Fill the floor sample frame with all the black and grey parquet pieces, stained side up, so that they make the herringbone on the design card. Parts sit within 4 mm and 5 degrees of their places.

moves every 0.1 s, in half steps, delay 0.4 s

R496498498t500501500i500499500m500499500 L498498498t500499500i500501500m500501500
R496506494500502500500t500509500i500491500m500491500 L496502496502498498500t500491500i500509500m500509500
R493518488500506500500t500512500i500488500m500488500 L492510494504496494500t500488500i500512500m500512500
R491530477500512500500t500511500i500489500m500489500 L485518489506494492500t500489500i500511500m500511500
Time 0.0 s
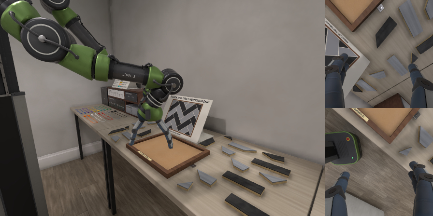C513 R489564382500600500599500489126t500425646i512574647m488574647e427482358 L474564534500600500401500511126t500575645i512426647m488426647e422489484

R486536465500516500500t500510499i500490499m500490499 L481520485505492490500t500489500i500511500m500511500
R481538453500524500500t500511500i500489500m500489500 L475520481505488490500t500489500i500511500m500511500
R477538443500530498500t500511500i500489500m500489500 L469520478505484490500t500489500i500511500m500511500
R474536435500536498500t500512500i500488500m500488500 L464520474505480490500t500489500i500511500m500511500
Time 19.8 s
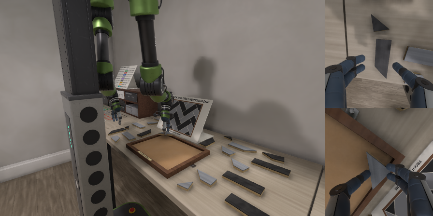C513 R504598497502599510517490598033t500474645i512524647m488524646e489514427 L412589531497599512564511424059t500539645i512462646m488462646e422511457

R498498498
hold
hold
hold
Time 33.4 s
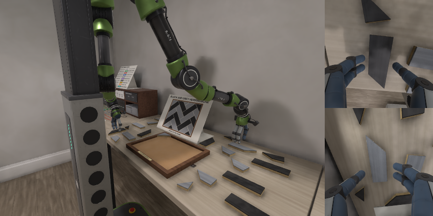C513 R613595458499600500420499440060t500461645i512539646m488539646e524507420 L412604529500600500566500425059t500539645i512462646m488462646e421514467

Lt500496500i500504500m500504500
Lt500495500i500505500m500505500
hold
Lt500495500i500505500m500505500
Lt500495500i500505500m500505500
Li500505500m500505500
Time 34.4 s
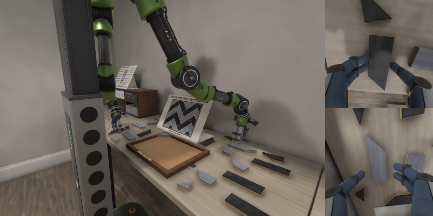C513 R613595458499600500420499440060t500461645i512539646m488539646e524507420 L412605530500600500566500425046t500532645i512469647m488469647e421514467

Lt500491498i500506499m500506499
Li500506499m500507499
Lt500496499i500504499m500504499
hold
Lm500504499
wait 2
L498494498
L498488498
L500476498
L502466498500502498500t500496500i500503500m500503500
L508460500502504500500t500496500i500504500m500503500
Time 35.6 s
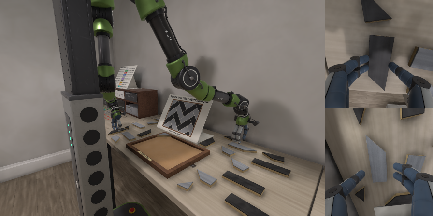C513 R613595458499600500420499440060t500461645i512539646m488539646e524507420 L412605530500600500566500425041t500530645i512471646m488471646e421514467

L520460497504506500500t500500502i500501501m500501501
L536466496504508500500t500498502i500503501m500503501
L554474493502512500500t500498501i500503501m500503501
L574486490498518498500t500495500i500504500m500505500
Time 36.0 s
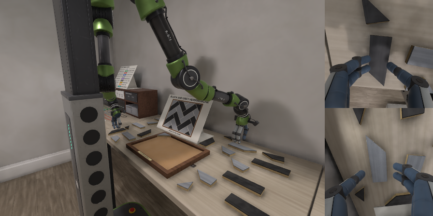C513 R613595458499600500420499440060t500461645i512539646m488539646e524507420 L412601529500600500566500425032t500525644i512475646m488475646e421514466

L593494488496522498500t500495500i500505500m500505500
L605498484498526498500t500495500i500505500m500505500
L613498477498526498500t500495500i500505500m500505500
L612498471500528498500t500495500i500505500m500505500
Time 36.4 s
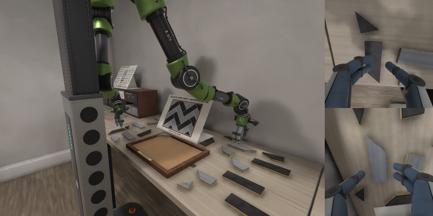C513 R613595458499600500420499440060t500461645i512539646m488539646e524507420 L419595529499600502561502421027t500522646i512478647m488478647e419512461

L610498469500528496500t500495500i500505500m500505500
L606500466500528496500t500495500i500505500m500505500
L602500462500528496500t500495500i500505500m500505500
L600500456500528498500t500495500i500505500m500505500
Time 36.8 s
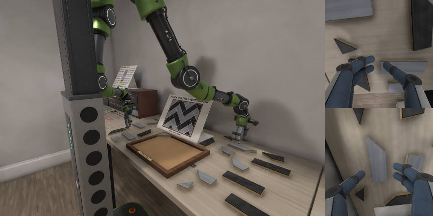C513 R613595458499600500420499440060t500461645i512539646m488539646e524507420 L435594526499600500550501413017t500517646i512483647m488483647e407512462

L599500452498528498500t500495500i500505500m500505500
L599500446498526498500t500495500i500505500m500505500
L599498442498528498500t500499500i500501500m500501500
L594498436500528498500t500496498i500504498m500504498
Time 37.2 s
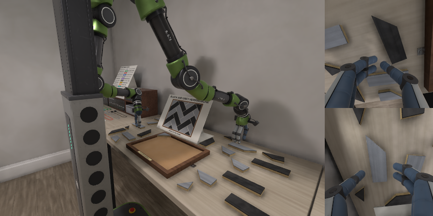C513 R613595458499600500420499440060t500461645i512539646m488539646e524507420 L457594519499600501532501405004t500510646i512489647m488489647e400514470

L592498432498528498500t500492496i500506497m500506497
L588502431498526496500t500491496i500507497m500507497
L582506431498524498500
L570508436498522498500
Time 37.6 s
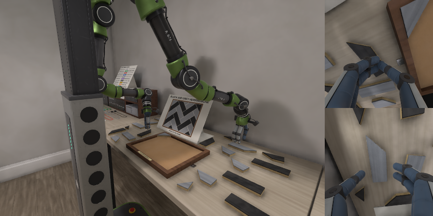C513 R613595458499600500420499440060t500461645i512539646m488539646e524507420 L475594510499600501516501401000t500506646i512493647m488493647e401516481

L559510444498518498500
L542508459498514498500
L526506472500510498500
L513502485
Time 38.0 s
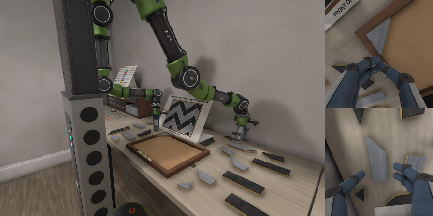C513 R613595458499600500420499440060t500461645i512539646m488539646e524507420 L490595498500600501500501400000t500503644i512495645m488496646e409517488

hold
L498500498
hold
hold
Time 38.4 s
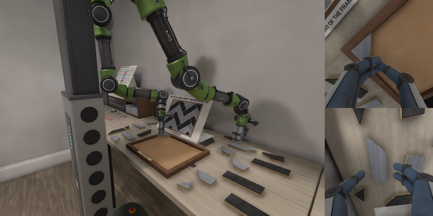C513 R613595458499600500420499440060t500461645i512539646m488539646e524507419 L497596491500600500492500400000t500503644i512495645m488496646e417517491

hold
hold
hold
L498498502
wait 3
L490500505500498500500t500495497
L483500513502494500500t500504500i500496500m500496500
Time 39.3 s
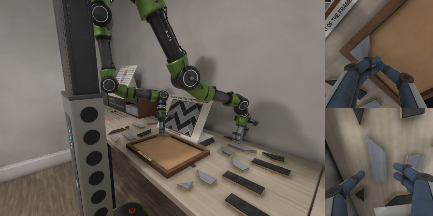C513 R613595458499600500420499440060t500461645i512539646m488539646e524507419 L498597490500600500491500400000t500503644i512495645m488496646e418517491

L467498526504490500500t500522502i500479502m500479502
L456496537504486500500t500529502i500470501m500470501
L437498552504482502500t500530501i500473501m500473501
L426498563502478500500i500482500m500482500
L414500569502476500500
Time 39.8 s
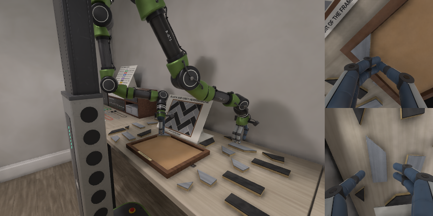C513 R613595458499600500420499440060t500461645i512539646m488539646e524507419 L497597491500600500492500400000t500504644i512495645m488495646e417517491

L410500569500474500500t500504500
L406500566502472502500
L403500562502472502500
L401500556502472502500
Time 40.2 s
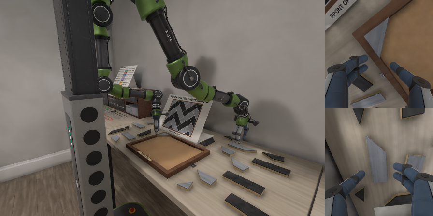C513 R613595458499600500420499440060t500461645i512539646m488539646e524507419 L487596500500600502503502400051t500535646i512466647m488466647e408517488

L399500550502472500500
L399500546502472500500
L396500542502472502500
L394500538502472502500
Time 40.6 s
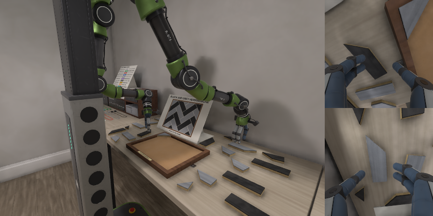C513 R613595458499600500420499440060t500461645i512539646m488539646e524507420 L471596512500600502519502402059t500539646i512462647m488463647e400516480

L392500532500472502500
L390500529500472502500
L387500525502474502500
L389504521502474504500
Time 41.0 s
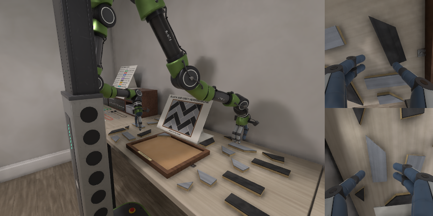C513 R613595458499600500420499440060t500461645i512539646m488539646e524507420 L456596519500600502534502406059t500539646i512462647m488462647e399513469

L391508515500474504500
L404514510500478504500
L420518507500482502500
L440518506500488502500
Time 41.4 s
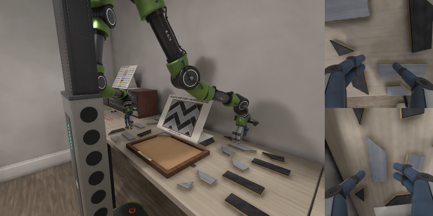C513 R613595458499600500420499440060t500461645i512539646m488539646e524507420 L434596526500600502551502414059t500539646i512462647m488462647e408512460

L456514505500490502500
L474508504
hold
hold
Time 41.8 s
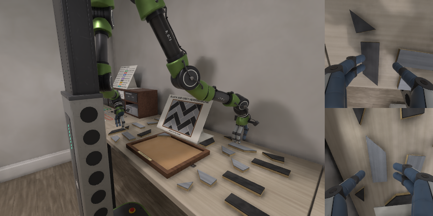C513 R613595458499600500420499440060t500461645i512539646m488539646e524507420 L419598528499600502562502421059t500539646i512462647m488462647e419512461

hold
L496504500
L496510502
L496520504502502500500
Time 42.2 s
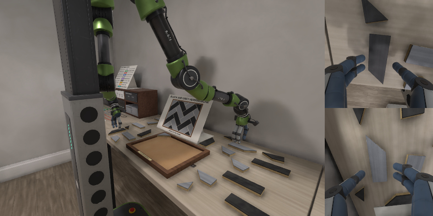C513 R613595458499600500420499440060t500461645i512539646m488539646e524507420 L412600528498600502566502425059t500539646i512462647m488462647e422513463

L498524504
L498524504
L498516502
L498510500
hold
